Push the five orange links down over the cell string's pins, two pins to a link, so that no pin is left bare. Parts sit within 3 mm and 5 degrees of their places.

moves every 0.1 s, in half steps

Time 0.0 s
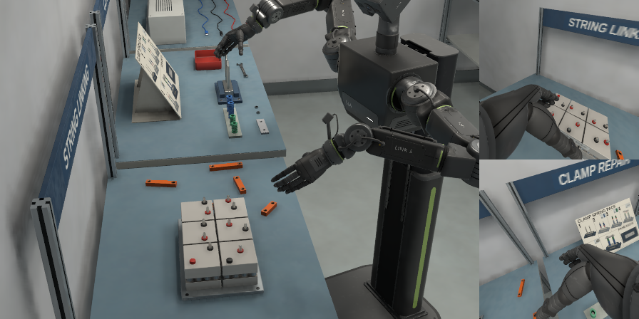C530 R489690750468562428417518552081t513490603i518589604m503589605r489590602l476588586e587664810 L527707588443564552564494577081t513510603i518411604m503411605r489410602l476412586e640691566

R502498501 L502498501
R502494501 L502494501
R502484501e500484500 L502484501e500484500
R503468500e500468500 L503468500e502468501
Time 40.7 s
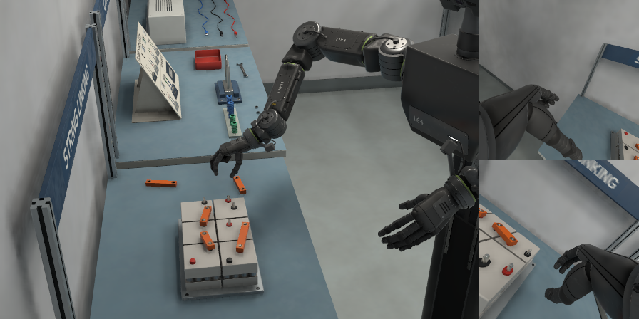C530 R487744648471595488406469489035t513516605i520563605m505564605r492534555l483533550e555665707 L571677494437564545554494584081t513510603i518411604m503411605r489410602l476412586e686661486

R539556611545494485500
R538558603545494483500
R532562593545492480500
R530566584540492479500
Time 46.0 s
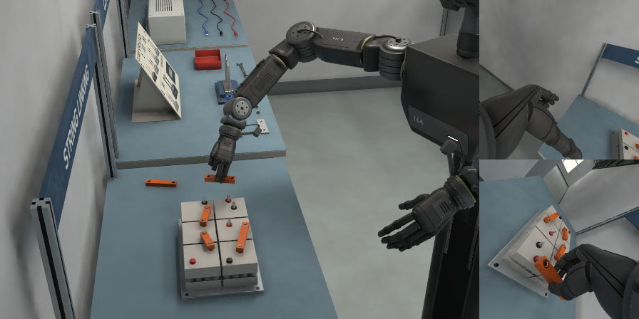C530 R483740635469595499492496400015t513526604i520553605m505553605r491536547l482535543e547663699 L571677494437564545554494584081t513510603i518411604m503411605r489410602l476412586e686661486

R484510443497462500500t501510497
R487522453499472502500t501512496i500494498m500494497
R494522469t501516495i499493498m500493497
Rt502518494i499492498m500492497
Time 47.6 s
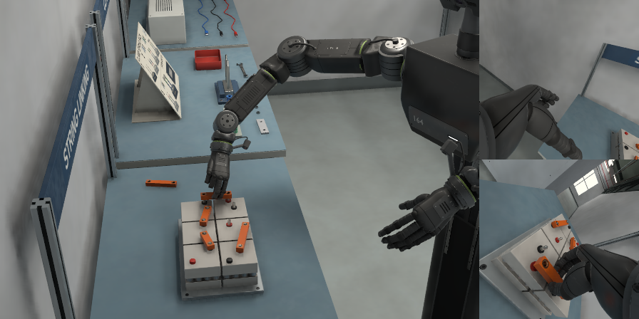C530 R480748626470595493512496401015t513526604i520553605m505553605r491536547l482535543e541670689 L571677494437564545554494584081t513510603i518411604m503411605r489410602l476412586e686661486

R502522501t501518493i498491497m500491496
R502516501t502521492i498490497m499490496
R502508501
Rt502522491i499489496m499489495
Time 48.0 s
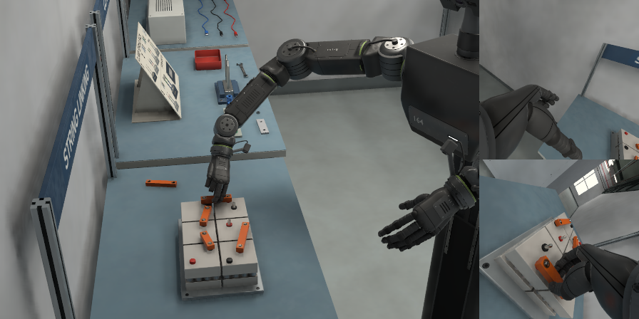C530 R480751626469595492512496401014t512527604i520553605m505553605r491536547l482535543e541672688 L571677494437564545554494584081t513510603i518411604m503411605r489410602l476412586e686661486

hold
hold
Rt502516495i499492498m500492497
R502502501t501506498i499497499m500497499
Rt500499500i500501500m500501500
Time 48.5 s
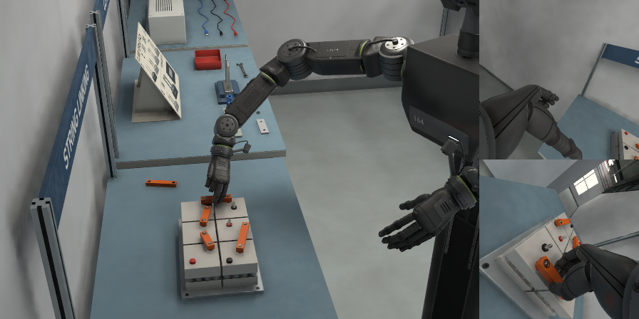C530 R480751625469595493511496401015t512526604i520553605m505553605r491536547l482535543e540672688 L571677494437564545554494584081t513510603i518411604m503411605r489410602l476412586e686661486

Rt500499500i500501500m500501500
R502498501t500499500i500502500m500502500
R502490501t500498500i500502500m500502500
R502474501t500494500i500505500m500505500r500499501l500499501
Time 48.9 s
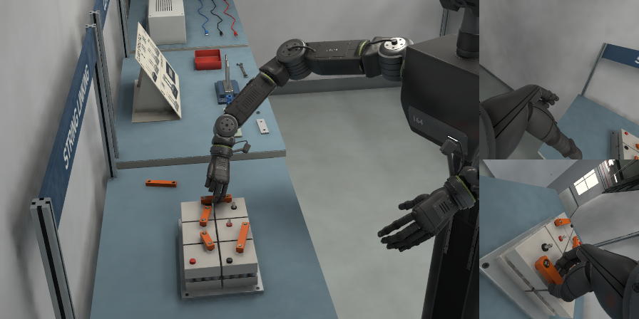C530 R480751625470595493512496401020t512523604i520556605m505556605r491536547l482535543e541672688 L571677494437564545554494584081t513510603i518411604m503411605r489410602l476412586e686661486

R504456501t500496500i500503500m500503500r500498502e500474510
R509438502t500493500i500507500m500506500r501497503l501498503e506460518
R516426503i500505500r500499505l500499502
R525422505t501496500l501499504
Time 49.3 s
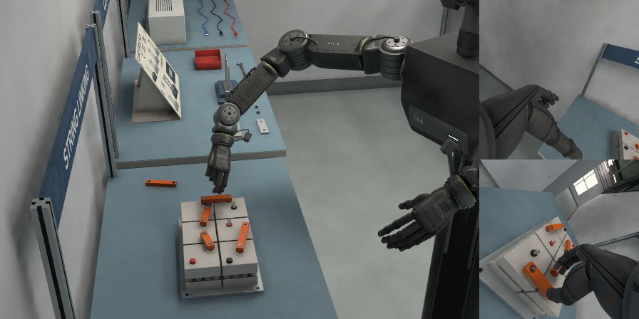C530 R481740626469595493511496401033t512516604i520563605m505562605r492533552l482533546e542666691 L571677494437564545554494584081t513510603i518411604m503411605r489410602l476412586e686660486

R532428505m501502500
R526450506r500500502l501499503
hold
R504492501r500500502
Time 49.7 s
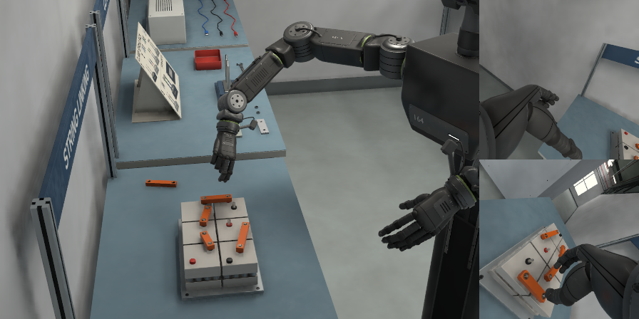C530 R485732627469595493511496401035t513515604i520563605m506564605r491533554l482532549e545662696 L571677494437564545554494584081t513510603i518411604m503411605r489410602l476412586e686660486

Rl500500501
hold
B501499501
B505493511
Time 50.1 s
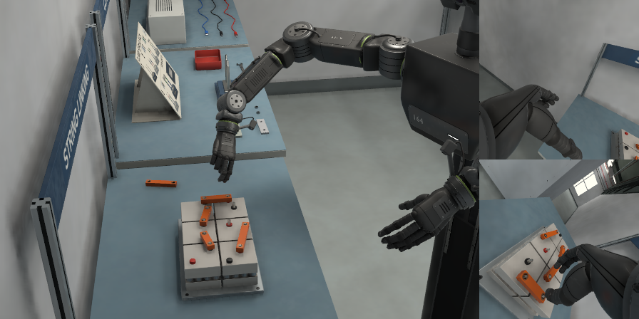C530 R485732626469595493512496401036t513515604i520563605m506564605r491533556l482532550e545662696 L571677493437564545553494584081t513510603i518411604m503411605r489410602l476412586e686660486

B513483527
B523473544
B530466556
B531464560
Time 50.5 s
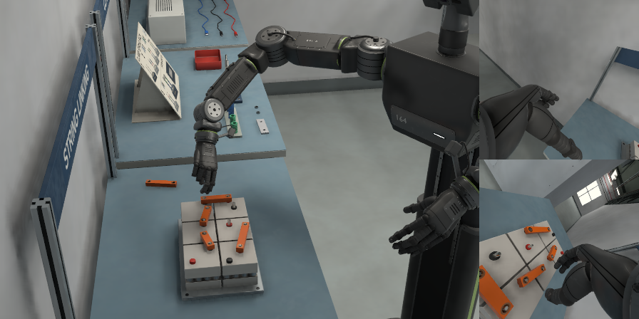C530 R469732608471595488525496403036t513515604i520563605m506564605r491533556l482532550e523662688 L573677489432564536541494591081t513510603i518411604m503411605r489410602l476412586e687660496

B529466555
B523473544
B513484527
hold
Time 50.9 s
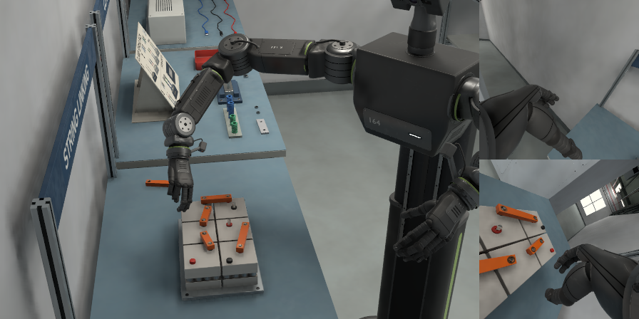C530 R457733592473595485536496407036t513515604i520563605m506564605r491533556l482532550e500661676 L574677485428564528531494595081t513510603i518411604m503411605r489410602l476412586e689659507

hold
hold
R499500502
hold
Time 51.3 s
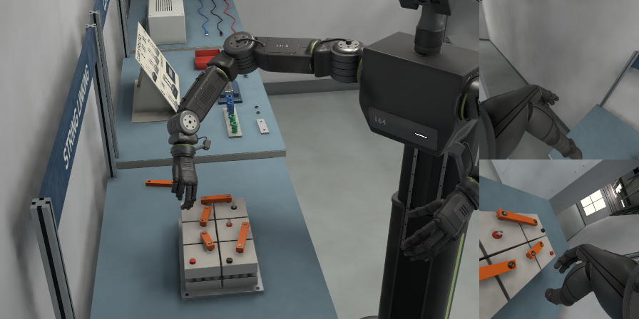C530 R460732593472595485536496407036t513515604i520563605m506564605r491533556l482532550e500662675 L576677485428564528531494595081t513510603i518411604m503411605r489410602l476412586e689660507

hold
hold
hold
hold
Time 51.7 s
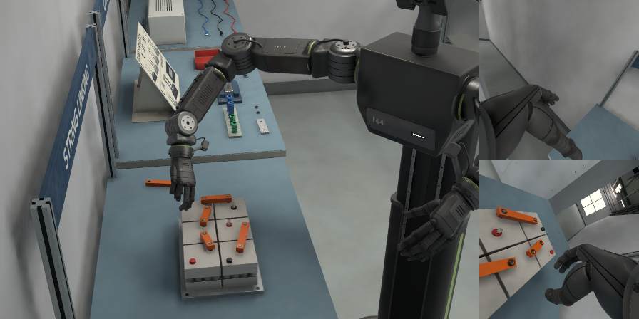C530 R459732593472595485536496407036t513515604i520563605m506564605r491533556l482532550e500661676 L575677486428564528531494595081t513510603i518411604m503411605r489410602l476412586e689660507

hold
hold
hold
R495500522501510498500
